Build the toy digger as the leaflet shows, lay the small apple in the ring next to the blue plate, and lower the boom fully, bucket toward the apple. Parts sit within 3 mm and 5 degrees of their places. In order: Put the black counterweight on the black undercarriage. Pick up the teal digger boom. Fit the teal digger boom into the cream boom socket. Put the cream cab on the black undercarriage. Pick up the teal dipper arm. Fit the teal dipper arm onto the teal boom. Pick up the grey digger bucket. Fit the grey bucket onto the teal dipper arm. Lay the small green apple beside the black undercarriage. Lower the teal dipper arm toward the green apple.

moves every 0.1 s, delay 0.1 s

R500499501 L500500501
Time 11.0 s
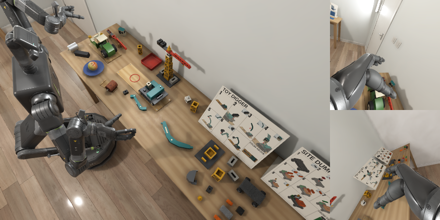C561 R454704348572533561566493425096t515488623i521606624m504606625r487607622l472604602e381762312 L365681526566542563567506426096t515512623i521394624m504394625r487393622l472396602e287641511

R500496501e503500505 L499496501e498495496
R499488500e507496512 L498488500e494485489
R498478500500500499500e509490517 L498479500500500499500e493475487
R498472500e511483518 L498473500e496472492
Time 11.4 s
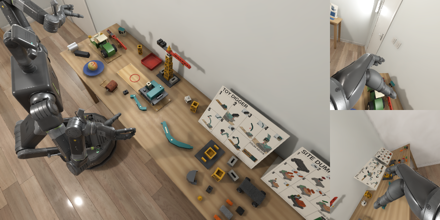C561 R454699348573532561566492425096t515488623i521606624m504606625r487607622l472604602e384760316 L365676526566542563567505426096t515512623i521394624m504394625r487393622l472396602e285636508

R499471501e512479517 L499472501e498474499
R501474502e509480516 L501475502e501476501
R502478502e506482516 L502478502e503476501
R502483502500500501500e502486519 L503483502e505476501
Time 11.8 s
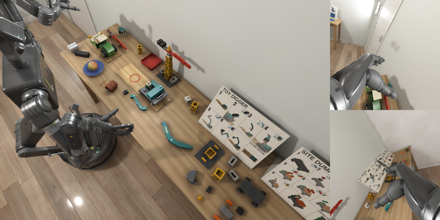C561 R454689348573532561566492425096t515488623i521606624m504606625r487607622l472604602e387751323 L364666526566542563567505426096t515512623i521394624m504394625r487393622l472396602e285625507

R502489501e500492522 L503490502500500501500e507479502
R502497502e500498517
Re501501509
hold
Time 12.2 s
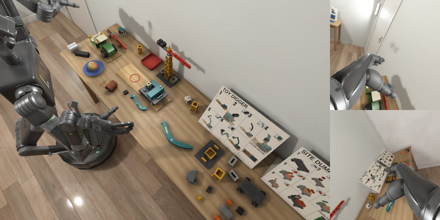C561 R454687348572533561566493425096t515488623i521606624m504606625r487607622l472604602e387750329 L365663526565542563567506426096t515512623i521394624m504394625r487393622l472396602e287620508

hold
hold
hold
L501500501499500500500
L501503501497501500500
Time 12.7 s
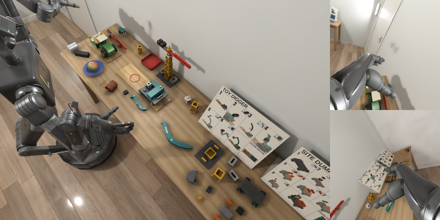C561 R454686348572533561566493425096t515488623i521606624m504606625r487607622l472604602e388750329 L365663526565542563567506426096t515512623i521394624m504394625r487393622l472396602e287620508

L502507500494501499500
L502511500491502498500e496504505
L504515499488502498500e495505507
L505519497485503498500e495507509
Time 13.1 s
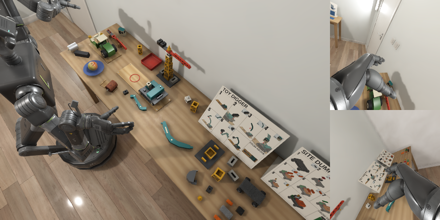C561 R454686348572533561566493425096t515488623i521606624m504606625r487607622l472604602e388750329 L366667526567547557566498425096t515512623i521394624m504394625r487393622l472396602e285621510

L507522494482504497500e493510512
L508523491478505496500e491512515
L509524487475506494500e490514517
L510524482472506493500e490516518
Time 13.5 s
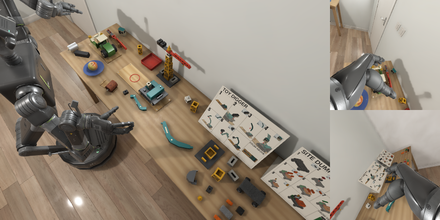C561 R454686348572533561566493425096t515488623i521606624m504606625r487607622l472604602e388750329 L369676522572557539561474425096t515512623i521394624m504394625r487393622l472396602e283626516

L512523477469506491500e490519519
L515519471466506490500e489522520
L517512467463506488500e489525521
L518505463460506485500e488528522
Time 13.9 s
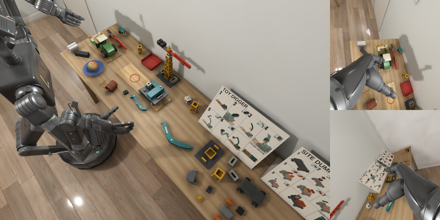C561 R454686348572533561566493425096t515488623i521606624m504606625r487607622l472604602e388750329 L374685510582557507549436441096t515512623i521394624m504394625r487393622l472396602e279634523

L518495461458506483500e488531523
L518483461456505481500e489534523
L518470465454503480500e490537522
L518457470450501479500e491540522
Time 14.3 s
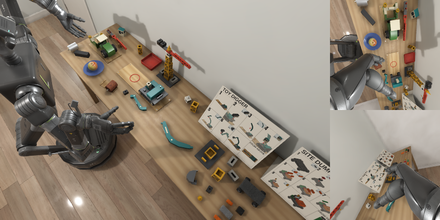C561 R454686349572533561566493425096t515488623i521606624m504606625r487607622l472604602e388750329 L382681492592529474526404488096t515512623i521394624m504394625r487393622l472396602e275647532

L515447478447499478500e493542521
L511438488444497479500e494542519
L505436499443496483500e496541516
R500500500 L501437509442496486500e499540514
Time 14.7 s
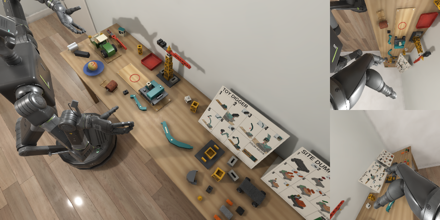C561 R454686349572533561566493425096t515488623i521606624m504606625r487607622l472604602e388750329 L388657484595480474499419559096t515512623i521394624m504394625r487393622l472396602e272662539

L498442519442496490500
L496449530442496494500
L494458541441496497500
L494469550441495500500
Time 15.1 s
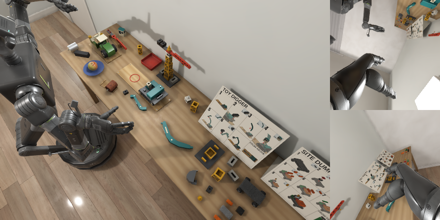C561 R454686348572533561566493425096t515488623i521606624m504606625r487607622l472604602e388750329 L387634494592461507488487598096t515512623i521394624m504394625r487393622l472396602e273676543

L494481556441495502500
L494494559442496504500
L494509560441497507500
L495523557443497510500e497535500
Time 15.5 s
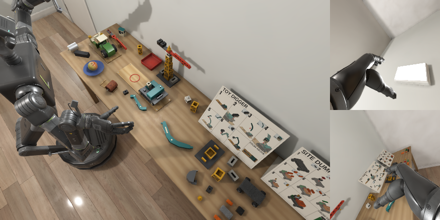C561 R454686348572533561566493425096t515488623i521606624m504606625r487607622l472604602e388750329 L384628518592485536480563575096t515512623i521394624m504394625r487393622l472396602e272689544

L494535551444498512500e496532497
L494545543445499514500
L492551530448500515500
L491558520450502517500
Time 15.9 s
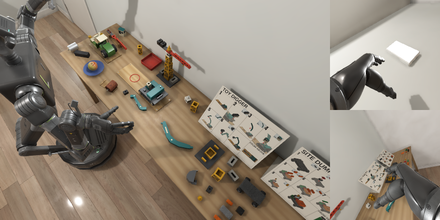C561 R454686349572533561566493425096t515488623i521606624m504606625r487607622l472604602e388750329 L382645538590531531464593510096t515512623i521394624m504394625r487393622l472396602e271702543

L488562509454503519500
L483567502459504522500e493530489
L476576497469505526500e488532484
L468582496485507530500
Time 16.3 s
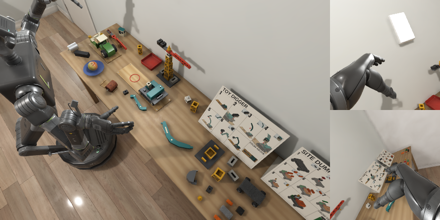C561 R454686349572533561566493425096t515488623i521606624m504606625r487607622l472604602e388750329 L375673540576565497440569459096t515512623i521394624m504394625r487393622l472396602e268716538

L464576497500509528500
L465564500509510524500
L466555501512511521500
L467548500512512519500e483513481
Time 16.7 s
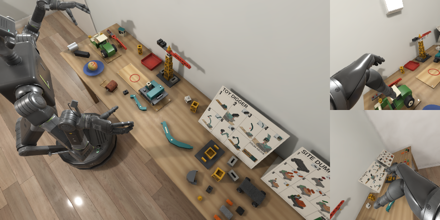C561 R454686349572533561566493425096t515488623i521606624m504606625r487607622l472604602e388750329 L360704539547588489415542468096t515512623i521394624m504394625r487393622l472396602e262729528

L467542499511513517500e483510481
L467538497510513515500e484509481
L468533496509513513500
L470530495507513512500
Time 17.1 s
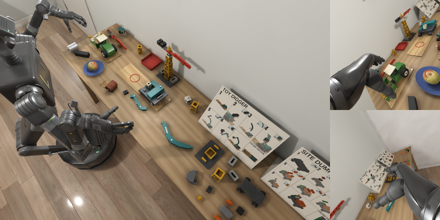C561 R454686349572533561566493425096t515488623i521606624m504606625r487607622l472604602e388750329 L345722539525597497404525489096t515512623i521394624m504394625r487393622l472396602e255734520

L472526495506512511500
L473523495505512510500
L475519494505511509500
L478516494504510508500
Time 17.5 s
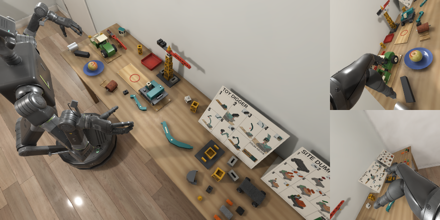C561 R454686348573533561566493425096t515488623i521606624m504606625r487607622l472604602e388750329 L332732537512599503401511508096t515512623i521394624m504394625r487393622l472396602e250736513

L481513495503509506500
L484511496502507505500
L488508497501506504500e492498492
L492505497501504503500
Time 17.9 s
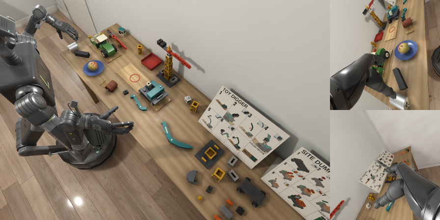C561 R454686348573533561566493425096t515488623i521606624m504606625r487607622l472604602e388750329 L324738535504600506402503519096t515512623i521394624m504394625r487393622l472396602e247737509

L494503498500503502500
L497502499500502502500
hold
hold
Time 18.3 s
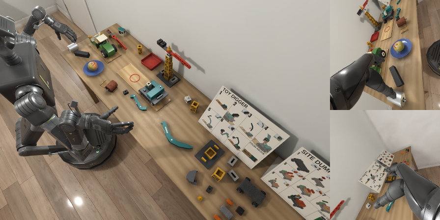C561 R454686348573533561566493425096t515488623i521606624m504606625r487607622l472604602e388750329 L321739534502600507403500524096t515512623i521394624m504394625r487393622l472396602e246736508

hold
hold
hold
L502499500
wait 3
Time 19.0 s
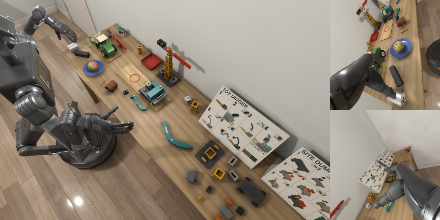C561 R454686348573533561566493425096t515488623i521606624m504606625r487607622l472604602e388750329 L322739534501600507403500524096t515512623i521394624m504394625r487393622l472396602e246736508

Li500499500
Lt500505498i500493497m500497498r500499500
Lt500513494i500485492m500489494r500493496l500497498
Lt501519488i500480487m500483489r500485491l499491494
Lt500519487i500481486m500483488r500483488l498483486
Lt498512490r500483487l498482483
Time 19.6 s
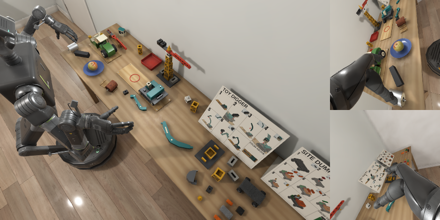C561 R454686348573533561566493425096t515488623i521606624m504606625r487607622l472604602e388750329 L322739534501600507403500524096t516530613i521376614m504378615r487380614l471388597e246736508

Lt499505494i500494493m500491493
Lt500502497r500494495l499495494
Lt501501498r500498498l499498498
L503503501t500496504i500505504m500506504r500506505l501504504
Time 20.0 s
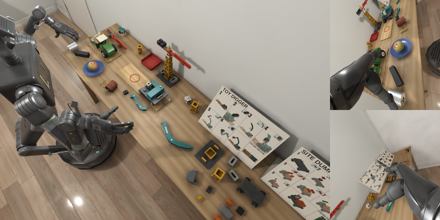C561 R454686348573533561566493425096t515488623i521606624m504606625r487607622l472604602e388750329 L322739534501600507403500524096t515536607i521371607m504370609r487369605l469375584e246736508

L507513503500499500500t500495505i500510509m500506505r500506505l502508508
L512524505t500490508l502505506
L516533507499498500500t500497503i500505504m500505504r500505504l501503503
L518537508t500498501i500503501m500505504r500505504
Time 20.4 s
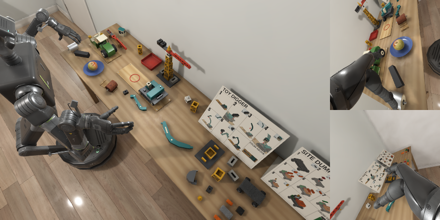C561 R454686348573533561566493425096t515488623i521606624m504606625r487607622l472604602e388750329 L326748536501600506402500522096t515528614i521380616m504376614r487376610l472383592e247738507

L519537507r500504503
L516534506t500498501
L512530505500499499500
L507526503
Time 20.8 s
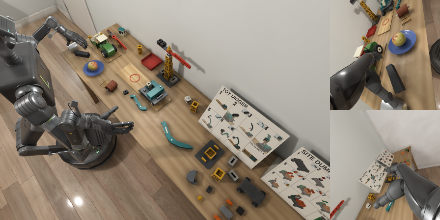C561 R454686349572533561566493425096t515488623i521606624m504606625r487607622l472604602e388750329 L332762538501600505402500521096t515527614i521381616m504380617r487380613l472384593e249741505

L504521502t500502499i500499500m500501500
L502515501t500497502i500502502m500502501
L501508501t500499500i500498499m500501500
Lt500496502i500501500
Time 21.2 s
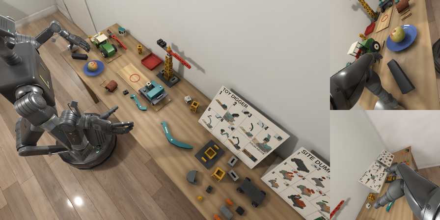C561 R454686348573533561566493425096t515488623i521606624m504606625r487607622l472604602e388750329 L333769539502600505402501521096t515525616i521382616m504382618r487380613l472384593e249743503

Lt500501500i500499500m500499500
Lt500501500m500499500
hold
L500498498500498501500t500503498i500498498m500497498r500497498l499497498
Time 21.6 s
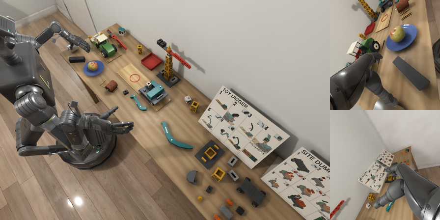C561 R454686348573533561566493425096t515488623i521606624m504606625r487607622l472604602e388750329 L333769539502600505402501521096t515525616i521381616m504381617r487380613l472384593e249743503

L497495491499493501500t500503498
L494491483498488501500
L490488475497487500500t500501499m500499499l500499499
L489489471497488500500
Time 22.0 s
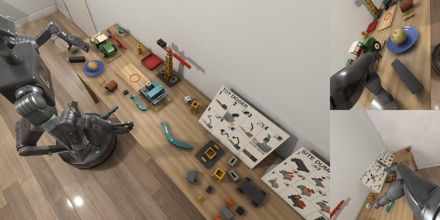C561 R454686349573533561566493425096t515488623i521606624m504606625r487607622l472604602e388750329 L330766533500600503400500507096t515528614i521379614m504378615r487377611l471382592e246744496

L490496475497490501500
L494504483498492501500
L497511492499495501500
L500513497
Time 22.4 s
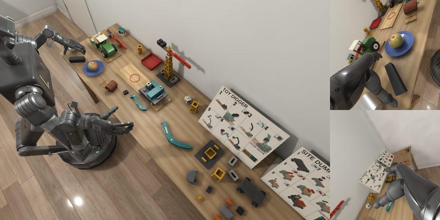C561 R454686348573533561566493425096t515488623i521606624m504606625r487607622l472604602e388750329 L327767525500600501400500495096t515528614i521379614m504378615r487377611l471382591e243746487

hold
L501503500
hold
hold
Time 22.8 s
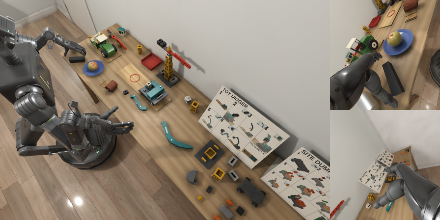C561 R454686348572533561566493425096t515488623i521606624m504606625r487607622l472604602e388750329 L327769524499600501400499495096t515528614i521379614m504378615r487377611l471382591e243746485

L500507500
L500515500499500499500
L499520499
L499519499
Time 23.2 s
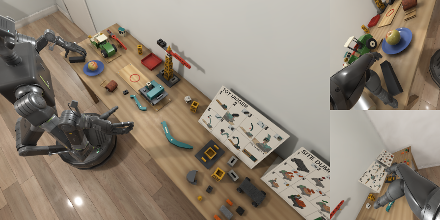C561 R454686348573533561566493425096t515488623i521606624m504606625r487607622l472604602e388750329 L327774524500600500400500495096t515528614i521379614m504378615r487377611l471382591e243747482

L500512499
hold
L501500501
Lt500497502i500503502m500503502r500504502l500503503
Lt500493505i500508506m500509506r500509506l500508507
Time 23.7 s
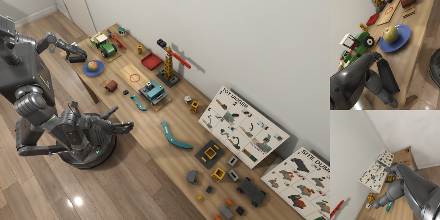C561 R454686348573533561566493425096t515488623i521606624m504606625r487607622l472604602e388750329 L326777524500600500400500495096t515528614i521379614m504378615r487377612l471382592e243747480

Lt500488507i500512508m500512508r500512508l500512509
Li500512508m500512508r500511507l501511508
Lm500512505r500512505l501509506
Lt500499500i500505502m500499499r500504502l500502501
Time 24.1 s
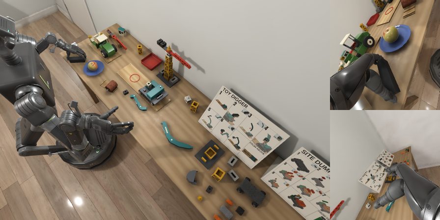C561 R454686348573533561566493425096t515488623i521606624m504606625r487607622l472604602e388750329 L327777524501600500400501495096t515521619i521386621m504390624r487391620l472395602e243747480

Lt500492502i500511503m500500498
Lt500481505i500515504m500502498
Lt501479505m500506500
Lt500480505i499519506m500511503r500502501l500501501
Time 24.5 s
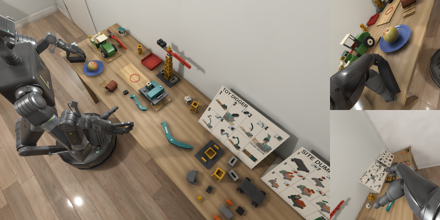C561 R454686348573533561566493425096t515488623i521606624m504606625r487607622l472604602e388750329 L326777524501600500400501495096t516516621i521388620m504389622r487392621l472395601e243747480

Lt500479504i499522507m500512504r500505501l500503503
Lt499480504m500513504
L501499501t499479504m500512503
L501494501
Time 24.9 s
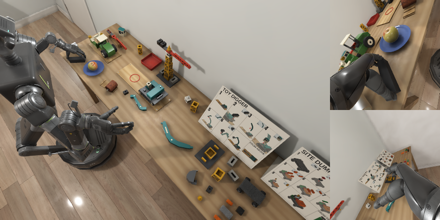C561 R454686348573533561566493425096t515488623i521606624m504606625r487607622l472604602e388750329 L326777524501600500400501495096t516516621i521387621m504390624r487397622l472399604e243747480

L502485501
L507474500500503500500
L511467500500507500500
L516468500500513501500e509494540
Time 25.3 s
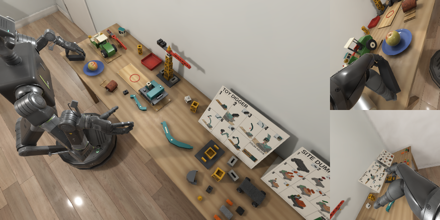C561 R454686348573533561566493425096t515488623i521606624m504606625r487607622l472604602e388750329 L329768524501600500400501499096t516516621i521387621m504389624r487397622l472400605e244746488

L520472500500517501500e513492546
L523476499500520500500
L525478499500521500500
L528479499499520500500
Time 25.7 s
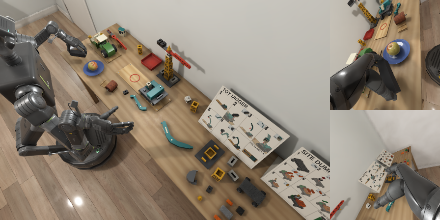C561 R454686349572533561566493425096t515488623i521606624m504606625r487607622l472604602e388750330 L337758523500600500403500526096t516516621i521387621m504389624r487397622l472400605e250741507

L532480499499520500500
L535480498500520499500t498480503i499524507
L539479498500521499500
L540480497500520500500
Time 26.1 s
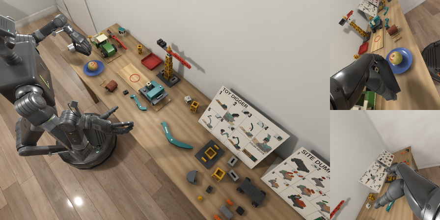C561 R454686349573533561566493425096t515488623i521606624m504606625r487607622l472604602e388750329 L351750522500600500415500553096t516515621i521386620m504389624r487397622l472400605e263731527

L541481498500518500500
L538484498500516499500e537466533
L534486499499513499500e538483521
L531488498499512499500e543504511
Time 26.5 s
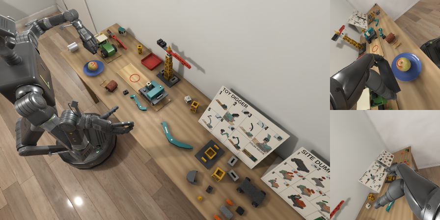C561 R454686349573533561566493425096t515488623i521606624m504606625r487607622l472604602e388750329 L366744522499600500429499571096t516515622i521385620m504388624r487397622l472400605e278718541

L534487498500512499500t497482503i499526508m501514502e551516505
L540486497500515499500
L545485497500517499500
L546485497500519499500
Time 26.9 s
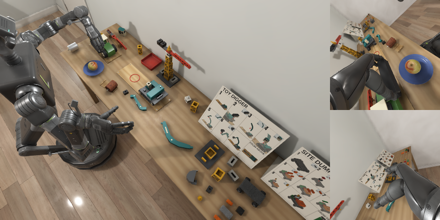C561 R454686349573533561566493425096t515488623i521606624m504606625r487607622l472604602e388750329 L381738521500600499445500584096t515516621i522385620m504389624r487397622l472400605e302724542

L545486497500520499500
L541488496500521499500e558486494
L538491496501521499500e550477495
L534494497501520499500e542472495
